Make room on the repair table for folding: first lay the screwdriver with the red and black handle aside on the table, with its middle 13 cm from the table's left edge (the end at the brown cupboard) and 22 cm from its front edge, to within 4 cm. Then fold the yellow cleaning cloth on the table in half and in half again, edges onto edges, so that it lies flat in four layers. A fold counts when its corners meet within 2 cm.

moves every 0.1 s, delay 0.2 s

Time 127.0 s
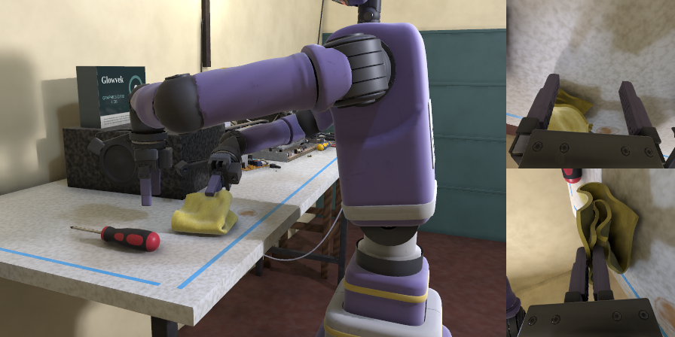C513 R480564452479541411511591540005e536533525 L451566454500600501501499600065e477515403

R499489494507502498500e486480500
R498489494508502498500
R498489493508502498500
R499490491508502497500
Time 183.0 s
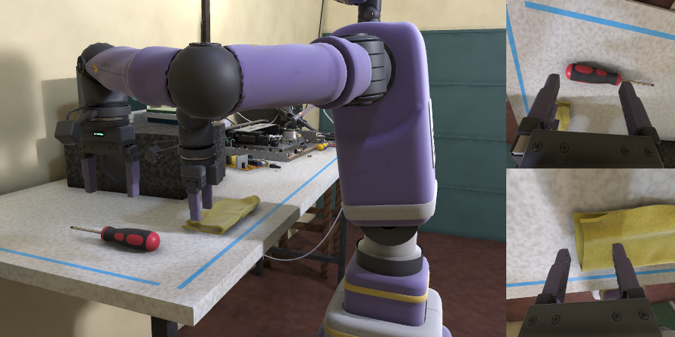C513 R477570444503599510531490595045e508513484 L446550408500600500405500532064e489506371

R501506499501504500500 L498498496
R501503500
L501499500
R502500501500500500500
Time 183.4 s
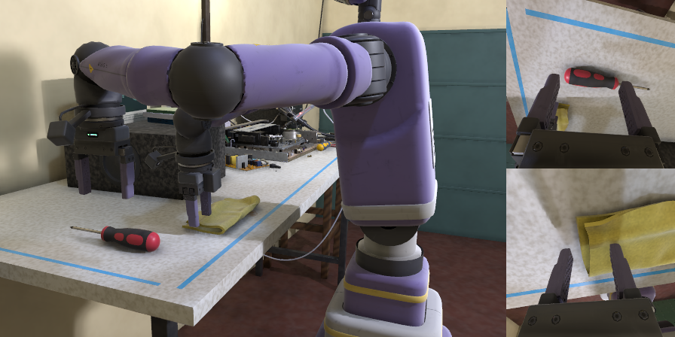C513 R476573443504599511537488592040e509514481 L445550406500600500405500531064e489506371

hold
hold
hold
hold
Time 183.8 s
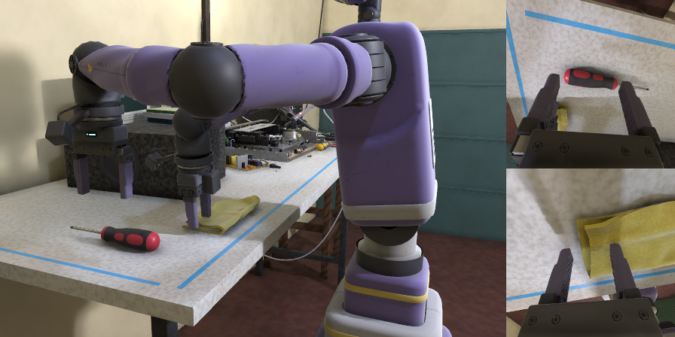C513 R476574443504599511537488592040e509514481 L445550406500600500405500531064e489506371

R502498501
R503498501
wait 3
R502501501
R502503502
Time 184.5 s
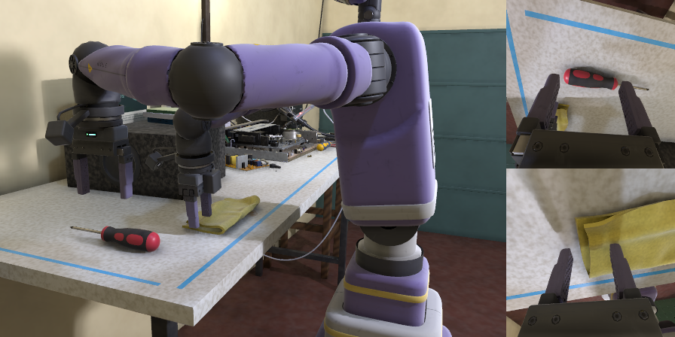C513 R476573443504599511537488592040e509514481 L445550406500600500405500531064e489506371

R502505502
R502506502
R502505502
R501503502
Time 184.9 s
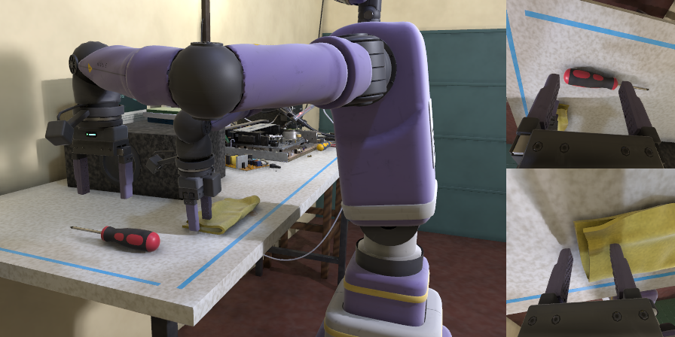C513 R476576444504599511537488592040e509516481 L445550406500600500405500531064e489506371

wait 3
R502500501
hold
R502501501
hold
hold
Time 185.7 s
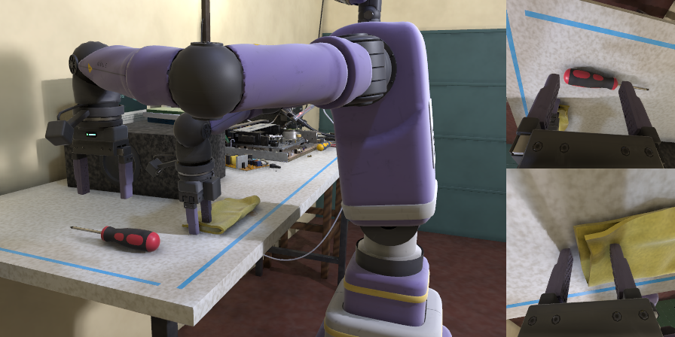C513 R476577444504599511537488592040e509516481 L445550406500600500405500531064e489506371

hold
hold
R502501501
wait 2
R503501501500500500497
R503501502
R503501503501500500497
R503500504502500499500
R503500504502500499497
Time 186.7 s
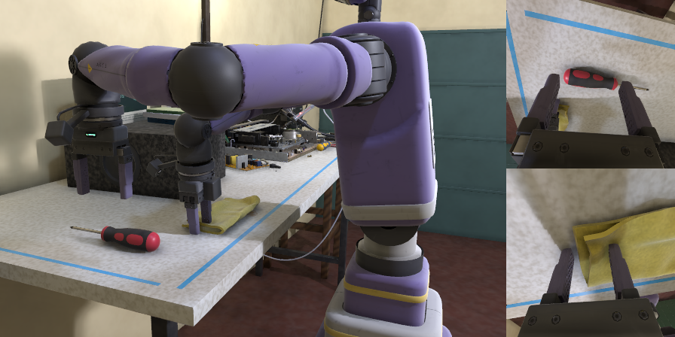C513 R476577444504599511537488592035e509516482 L445550406500600500405500531064e489506371

R503500504502500500500
R503501504502500499497
R503501504502500499500
R503500504503500499497
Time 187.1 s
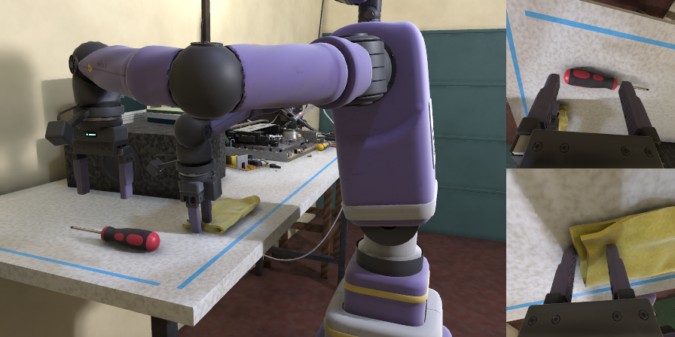C513 R477577445506599514537485592030e509516481 L445550406500600500405500531064e489506371

R504500505504500499500
R504500504503500499497
R503500504503500499500
R503500504503500499497
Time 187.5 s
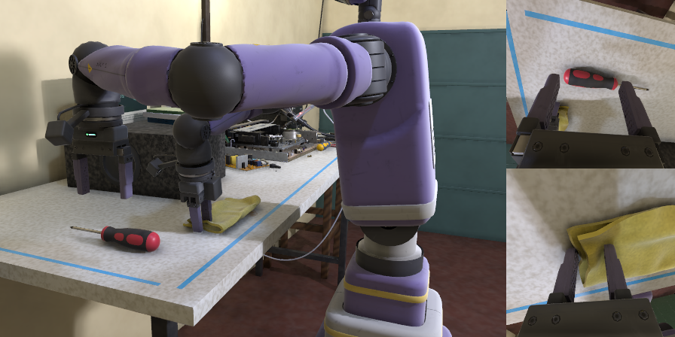C513 R477577446507598518537481591025e509516480 L445550406500600500405500531064e489506371

R503500504503500499500
R503500503502500499497
hold
R503500502501500500497
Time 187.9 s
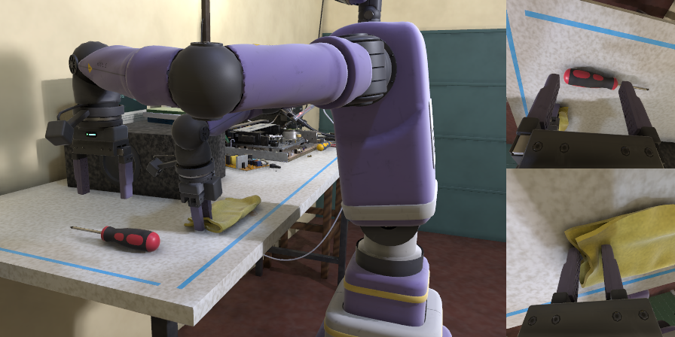C513 R477577447508597521536477590020e509516479 L445550406500600500405500531064e489506371

hold
R503501501500500500497
hold
R502500501500500500497
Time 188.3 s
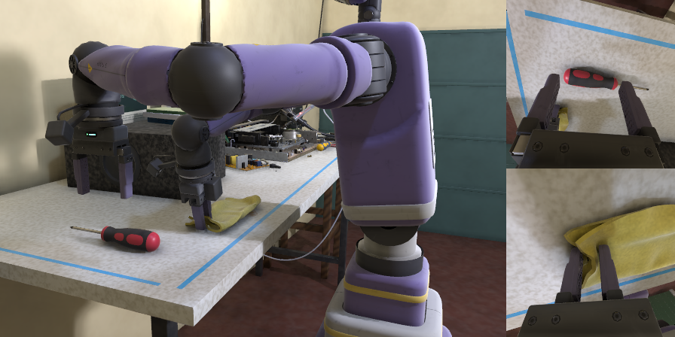C513 R478577448508597522537476590015e509516479 L445550406500600500405500531064e489506371

hold
R502500501500500500497
hold
R502500500500500500497
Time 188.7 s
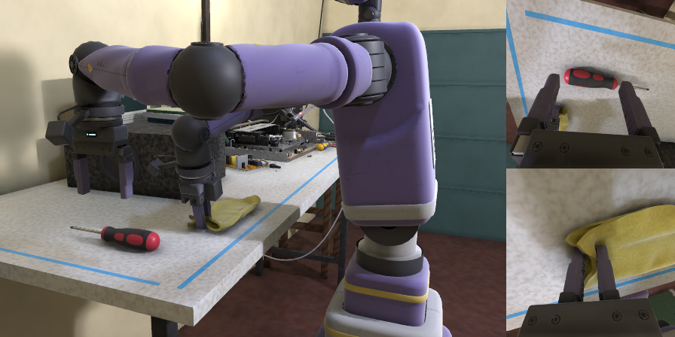C513 R478577448509597522537476590011e509516479 L445550406500600500405500531064e489506371

R502501500
hold
hold
hold
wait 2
